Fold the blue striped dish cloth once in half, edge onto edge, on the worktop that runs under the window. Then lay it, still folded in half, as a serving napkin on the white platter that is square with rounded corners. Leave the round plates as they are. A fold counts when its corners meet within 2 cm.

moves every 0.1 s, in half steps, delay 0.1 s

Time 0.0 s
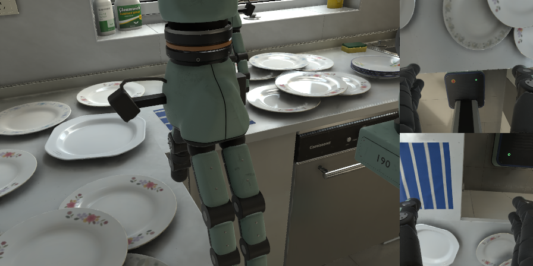C528 R508568460500600500537500407152t500408677i515590678m485590678e582450456 L497565330500600500463500593152t500592677i515409678m485409678e580469312

hold
R496502501500504500500t500504500i500497500m500497500 L508502528500506502500t500496500i500504500m500504500
R491506504500512500500t500507500i500493500m500493500 L518506572501516504500t500493500i500508500m500508500
R486510507500518498500t500510500i500490500m500490500 L528510609502524509500t500490500i500510500m500510500
R484512509500520498500t500510500i500490500m500490500 L531512624502526511500t500490500i500510500m500510500
R482512506500522500500t500509500i500490500m500490500 L533514631502528511500t500491500i500510500m500510500
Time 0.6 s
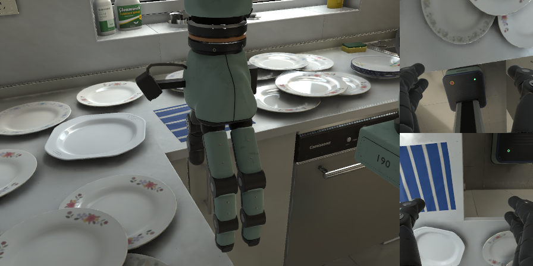C528 R506570461501600500528500404141t500417677i515581679m485581679e580451456 L501566346496600501475498597141t500583677i515419678m485419678e582467316

R482514506500524500500t500507499i500490499m500490499 L534514637504532511500t500493500i500510500m500510500
R482518508499526498500t500506499i500490499m500490499 L534516643504534511500t500494500i500511500m500511500
R482520508499528498500t500506500i500490500m500490500 L536516646503536513500t500494500i500511500m500511500
R480522508500528500500t500507500i500490500m500490500 L536518648503536513500t500493500i500511500m500511500e503506556
R480522508500528500500t500508500i500489500m500489500 L536518648505538513500t500493500i500511500m500511500
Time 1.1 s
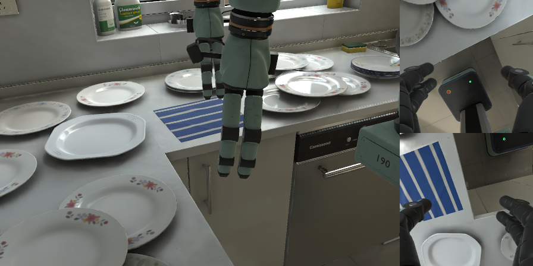C528 R501574463502600499505499400114t500429677i515565678m485565678e573454457 L509571384486599505505495600113t500571677i515435678m485435678e585466331

R480524508500530498500t500508500i500488500m500488500 L534520647505540513500t500492500i500511500m500511500
R478528507500530498500t500508500i500488500m500488500 L530520646505540515500t500492500i500511500m500511500
R480528508500530498500t500508500i500488500m500488500 L528522644505540515500t500491500i500512500m500512500
R482528508500530500500t500509500i500489500m500489500 L528522638505540515500t500491500i500512500m500512500
R485530505500532500500t500509500i500489500m500489500 L525524631507542516500t500491500i500512500m500512500
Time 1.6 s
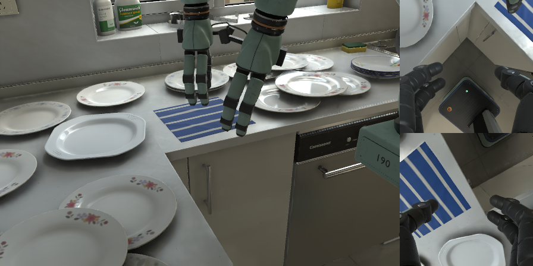C528 R495581465504600498478499402084t500441677i515548678m485548678e564458457 L517576422478596515540495591084t500559677i515452678m485452678e585471349

R484532507500532500500t500509500i500488500m500488500 L522524624507542516500t500491500i500511500m500511500
R485532505499530498500t500509500i500488500m500488500 L520526618505542515500t500491500i500511500m500511500
R487532505499530498500t500510500i500488500m500488500 L515526610505540515500t500490500i500512500m500512500e489546547
R489532504500530498500t500511500i500494500m500494500 L513528602505540515500t500489500i500506500m500506500
R491532502500530500500t500511500i500495500m500495500 L510528591505540513500t500489500i500506500m500506500
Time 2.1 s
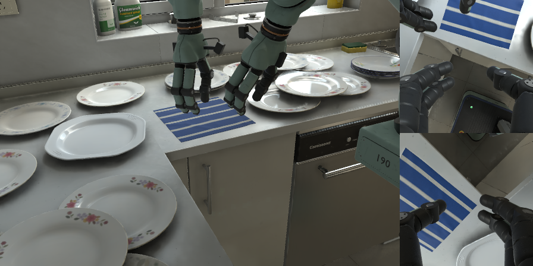C528 R491590467505600496451499413053t500455677i515531678m485531678e556463457 L523583454473593527572500570053t500545677i515469678m485469678e584481365

R494530501500530500500t500512500i500496500m500496500 L507528584505538513500t500489500
R497530503500528498500t500512500 L503528575505538513500t500489500
R496526501500524498500t500504499i500496499m500496499 L501530566505536513500t500495499i500504499m500504499
R498522500500520500500t500512496i500489497m500489497 L497530557505534513500t500487496i500511497m500511497
R500514500500514500500t500502500i500500501m500500501 L496528551505532513500t500497500i500500499m500500499
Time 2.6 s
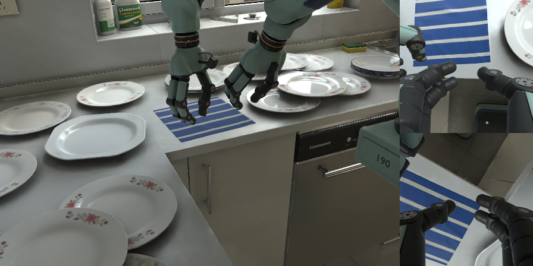C528 R490597467505600495431500428033t500470676i515525678m485525678e550467456 L525591475474589539590508542033t500530677i515475678m485475678e581495374

Rt500506499i500497499m500497499 L494526542504530511500t500493498i500503499m500503499
Rt500497502i500505501m500505501 L492524533504528509500t500503502i500494502m500494502
L492524527504526509500t500502501
Ri500504501m500504501 L494518517503518507500
L498508508i500499500m500499500
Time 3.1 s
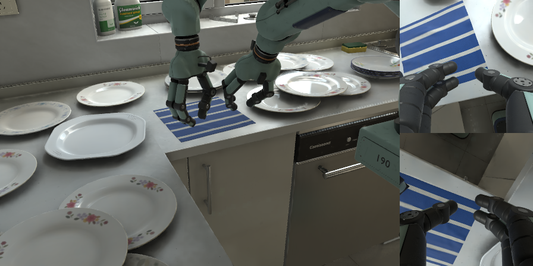C528 R490599467505600495428500431029t500473676i515525677m485525677e549468456 L523597485477585547597516518030t500527677i515475678m485475678e577507377

hold
L500500498502500500500
hold
L500500500
R500504500 L502504500
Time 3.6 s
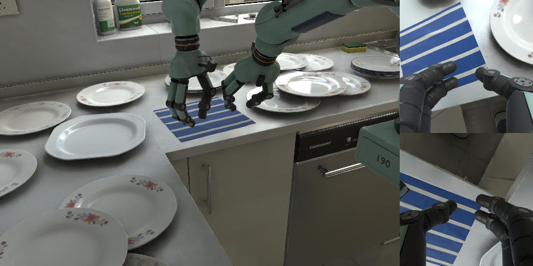C528 R490599467505600495428500431031t500472676i515526678m485526678e549468456 L523598486477585548597517516030t500527677i515474678m485474678e576508377

R502524500 L504522501
R504544499 L504540501
R502546500 L502544500
R500536500 L502536500
R500522500 L502524500
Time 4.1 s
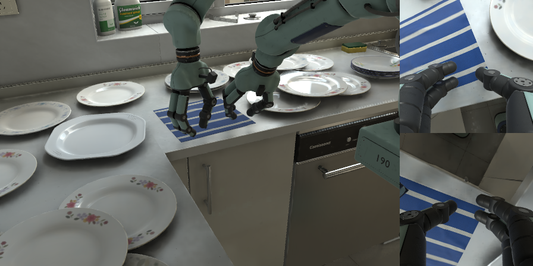C528 R490607468505600495428500431031t500472676i515526678m485526678e545471457 L524605486478585548597517516030t500527677i515474678m485474678e575512379

R502514499 L500516500
R502508500
L500502498
hold
hold
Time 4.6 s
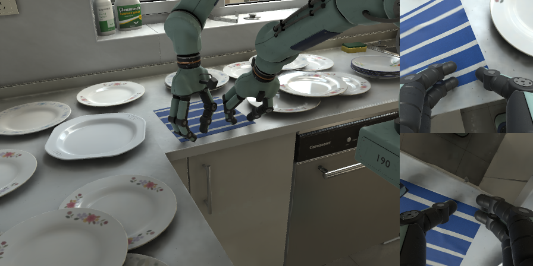C528 R490610468505600495428500431031t500472676i515526678m485526678e543473457 L524609486477585548597517516030t500527677i515474678m485474678e575514379

hold
R500500498 L500500500
R500502498 L500502500
hold
hold
R500500500
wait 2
R500502500 L500502500
hold
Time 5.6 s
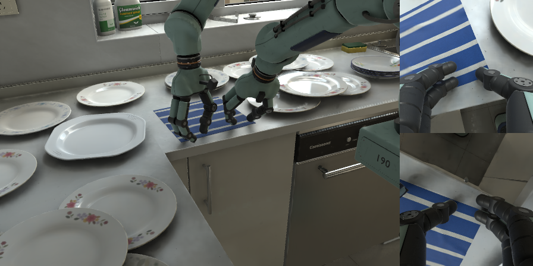C528 R490610467505600495428500430031t500472676i515526678m485526678e543473457 L524609486477585548597517516030t500527677i515474678m485474678e575514379

R500502500 L500502500
hold
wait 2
R500500500 L500502498
R500502500
L500502500
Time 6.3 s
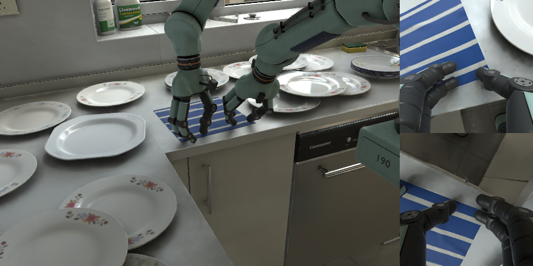C528 R490611468505600495428500431031t500472676i515526678m485526678e543473457 L524610486477585548597517516030t500527677i515474678m485474678e575514380

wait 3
R500502498 L500502500
R500504498
Rm500501501
L500502498
Rm500502501 Lt500501500
L500502500
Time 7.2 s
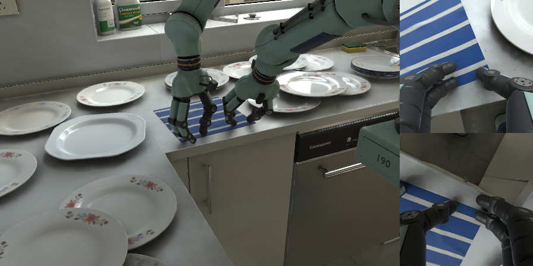C528 R490611467505600495428500430030t500472676i515526678m485525678e543473457 L524610486477585548597517516030t500527677i515474678m485474678e575515380

hold
Rm500503501
R504504501500496500500t500503500i500497500m500498501 L498502500500504502500t500497500i500503500m500503500
R507504504500488500500t500505500i500495500m500496500 L495502497496512507500t500496500i500505500m500505500
R511504507500484498500 L491502494496516509500t500496500i500505500m500505500
R511504507500482498500t500505500i500495500m500496500 L491502496495518511500t500496500i500505500m500505500
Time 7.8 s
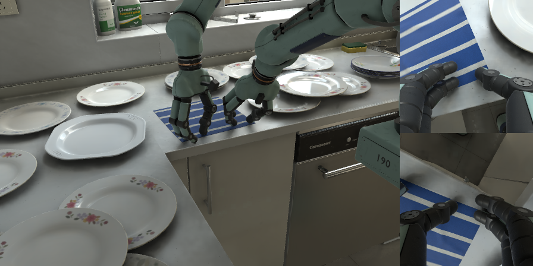C528 R491611468504600495431499428026t500475676i515524678m485524678e543473458 L524610486478585548597519512026t500525676i515477678m485477678e575515379

R509504506500486498500t500505500i500495500m500496500 L491504496493518511500t500496500i500505500m500505500
R509504506500492498500m500497501 L495504497493520513500t500496500i500505500m500505500
R507502506500496498500t500504500i500495500m500497501 L495504495492524515500t500496501i500505500m500505500
R507502506t500504500i500495500m500497501 L493504494492528517500t500497501i500505500m500505500
R507504506t500504500i500495500m500496500 L493504496493524513500t500497501i500505500m500505500
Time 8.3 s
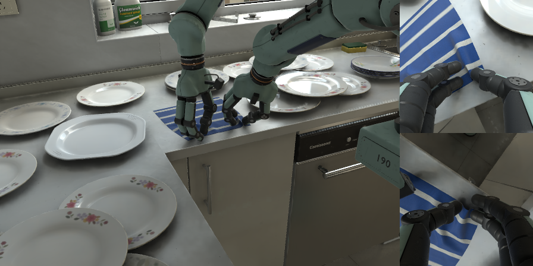C528 R493611469505600496439500421013t500482676i515517678m485518678e544473459 L522610485477585548595529494012t500518676i515484678m485484678e573516378

R505504505t500504500i500495500m500496500 L492506498496516509500t500496501i500505500m500505500
R505504505t500504500i500495500m500496500 Lt500496501i500505500m500505500
Rt500504500i500495500m500497501 Lt500496501i500505500m500505500
Rt500504500i500495500m500497501 Lt500496500i500505500m500505500
Rt500504500i500495500m500497501 Lt500495500i500506500m500505500
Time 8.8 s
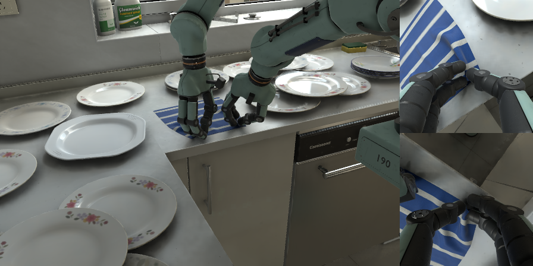C528 R494611470505600496439500421000t500488676i515509678m485512677e545473459 L521610485478585548592535481000t500510676i515491678m485491678e572517377

Rt500504500i500495500m500496501 Lt500495500i500505500m500505500
Rt500504500i500496500m500496501 Lt500498499i500502499m500503499
Rt500505500m500495500 Lt500492496i500506497m500508497
Rt500504498i500497498m500497499 Lt500487494i500510495m500511495
Rt500509496i500492497m500493497 Lt500486494i500510496m500512495
Rt500514493i500489495m500490495
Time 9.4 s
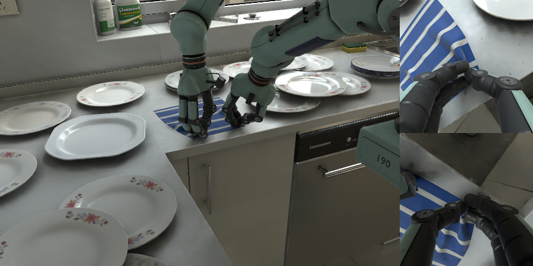C528 R494611470505600496439500421000t500491677i515504678m485508679e545473459 L521610484477585548592535481000t500507677i515497678m485493679e573517377

R501506502498500500500m500489496
hold
hold
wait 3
R500492498 L498490500
R501476496 L500474498e496488489
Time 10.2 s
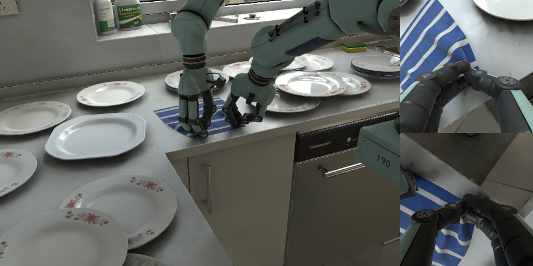C528 R494611470505600496439499421000t500492677i515502678m485508678e545473460 L521610484477585548592535481000t500507677i515498678m485493679e573517377

R502454490 L504452493500502500500t500490495i500506497m500511495
R503444486 L509444488t500493497i500504498m500508497
R503460488 L506458491t500494498i500503499
R501486496
hold
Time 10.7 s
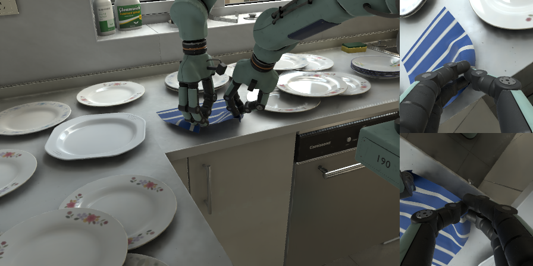C528 R494601468505600496439499421000t500492677i515502678m485507678e551467458 L522600483477585548591536480000t500507677i515498678m485493679e573510374

Lt500494497
hold
hold
hold
R506464485500502500500 L508464483
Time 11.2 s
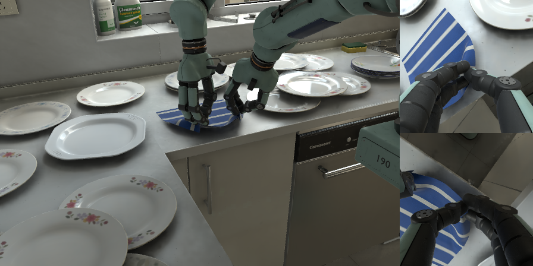C528 R494601468505600495439500421000t500492677i515502678m485507678e551467458 L522600483478585548591535480000t500507677i515497678m485493679e572510374

R514426468 L514426464500502500500
R519406453502502500500 L520402449t500493497i500504498
R523410446500504498500 L523410444500504500500
R521418445 L523418444t500492497
R522422441499504498500 L525422438499504498500t500491496i500505498m500509496
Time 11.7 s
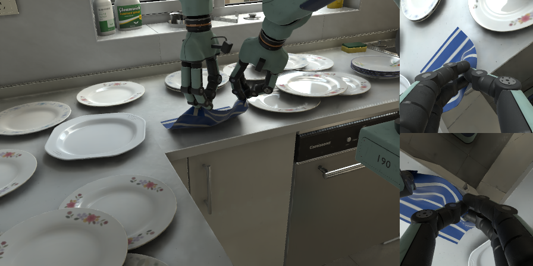C528 R498584460505600496437500422000t500492677i515502678m485507678e562458455 L526583474478584549591536479000t500507677i515498678m485493679e574494363

R524430440500504500500 L527428436499504498500t500490495i500506497m500510495
R523440444500504500500 L522438439498504500500t500489495i500507497m500511495e508450432
R517454453 L520454451t500488494i500508496m500512495e505464444
R513466462499502498500 L515466460499504498500e506472456
R510480474 L511480472e506482473
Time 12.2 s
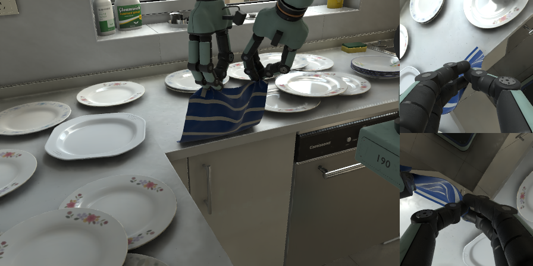C528 R503567446504600496435500424000t500492677i515502678m485507678e576451453 L532566459479585549590536476000t500507677i515498678m485493679e577478346

R506488485 L506490483t500489495i500507497m500511495e504490482
R504496493 L504496493t500493497i500504498m500508497e500496492
Lt500494498i500503499e499500498
hold
Lt500494497
